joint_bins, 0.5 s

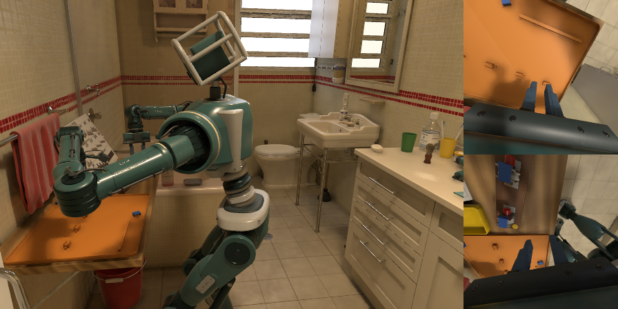R joints 81 47 -78 106 -82 91 113, 420 -162 140, -14 20 -97, -81 -58 0, 34. L joints 68 60 -63 117 84 -102 82, 400 260 140, 0 0 -100, -46 89 0, 17. Torso joints 358. Base. Camera -258 1056 590, 20 -93 -30, -98 -21 2

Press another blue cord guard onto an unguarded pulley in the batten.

126 90 115 147 102 121 178 79 128 128 128 128 128 128 128 39 128 128 128 128
